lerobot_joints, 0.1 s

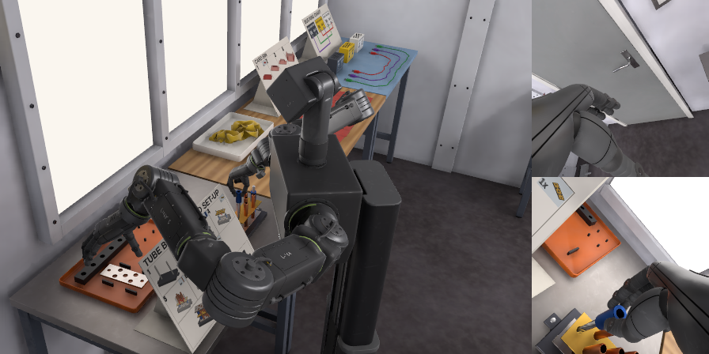R joints 82 145 -125 142 30 -31 47, 180 -449 1026, 1 -1 -100, 93 -38 1, 11, tips 12 25 105, 20 47 106, 5 51 105, -8 35 47, -18 35 43. L joints 118 52 -96 119 79 -81 68, 493 166 1297, 0 0 -100, -100 0 0, 81, tips 13 10 103, 18 -89 104, 3 -90 105, -11 -90 102, -24 -88 86. Torso joints 877. Base. Camera 322 1102 2071, -13 -84 -53, -99 12 4
{"right_j1.pos": 82.3, "right_j2.pos": 144.8, "right_j3.pos": -124.7, "right_j4.pos": 141.9, "right_j5.pos": 30.2, "right_j6.pos": -30.5, "right_j7.pos": 46.9, "right_grip.pos": 14, "right_thumb_x.pos": 12.4, "right_thumb_y.pos": 25.2, "right_thumb_z.pos": 104.7, "right_index_x.pos": 19.8, "right_index_y.pos": 47.3, "right_index_z.pos": 106.1, "right_middle_x.pos": 5.0, "right_middle_y.pos": 51.0, "right_middle_z.pos": 105.4, "right_ring_x.pos": -8.4, "right_ring_y.pos": 35.5, "right_ring_z.pos": 47.5, "right_little_x.pos": -18.2, "right_little_y.pos": 34.6, "right_little_z.pos": 42.9, "left_j1.pos": 118.3, "left_j2.pos": 52.0, "left_j3.pos": -96.5, "left_j4.pos": 118.9, "left_j5.pos": 78.9, "left_j6.pos": -81.1, "left_j7.pos": 68.1, "left_grip.pos": 100, "left_thumb_x.pos": 12.7, "left_thumb_y.pos": 10.4, "left_thumb_z.pos": 103.3, "left_index_x.pos": 17.7, "left_index_y.pos": -89.1, "left_index_z.pos": 104.2, "left_middle_x.pos": 3.4, "left_middle_y.pos": -89.6, "left_middle_z.pos": 105.2, "left_ring_x.pos": -10.5, "left_ring_y.pos": -90.1, "left_ring_z.pos": 102.1, "left_little_x.pos": -23.7, "left_little_y.pos": -87.9, "left_little_z.pos": 85.7, "t1.pos": 876.6, "forward.pos": 0.0, "left.pos": 0.0, "turn_left.pos": 0.0}

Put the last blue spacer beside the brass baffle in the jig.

{"right_j1.pos": 81.7, "right_j2.pos": 144.0, "right_j3.pos": -125.1, "right_j4.pos": 141.5, "right_j5.pos": 28.4, "right_j6.pos": -29.9, "right_j7.pos": 48.9, "right_grip.pos": 0, "right_thumb_x.pos": 13.6, "right_thumb_y.pos": 35.9, "right_thumb_z.pos": 101.9, "right_index_x.pos": 18.5, "right_index_y.pos": 40.9, "right_index_z.pos": 103.9, "right_middle_x.pos": 4.6, "right_middle_y.pos": 46.0, "right_middle_z.pos": 103.2, "right_ring_x.pos": -8.5, "right_ring_y.pos": 35.2, "right_ring_z.pos": 47.6, "right_little_x.pos": -17.9, "right_little_y.pos": 34.6, "right_little_z.pos": 42.9, "left_j1.pos": 118.4, "left_j2.pos": 51.9, "left_j3.pos": -96.4, "left_j4.pos": 118.8, "left_j5.pos": 79.0, "left_j6.pos": -81.1, "left_j7.pos": 68.0, "left_grip.pos": 100, "left_thumb_x.pos": 12.7, "left_thumb_y.pos": 10.4, "left_thumb_z.pos": 103.3, "left_index_x.pos": 17.7, "left_index_y.pos": -89.1, "left_index_z.pos": 104.2, "left_middle_x.pos": 3.3, "left_middle_y.pos": -89.6, "left_middle_z.pos": 105.2, "left_ring_x.pos": -10.5, "left_ring_y.pos": -90.1, "left_ring_z.pos": 102.1, "left_little_x.pos": -23.7, "left_little_y.pos": -87.9, "left_little_z.pos": 85.7, "t1.pos": 875.7, "forward.pos": 0.2, "left.pos": 0.0, "turn_left.pos": 0.0}
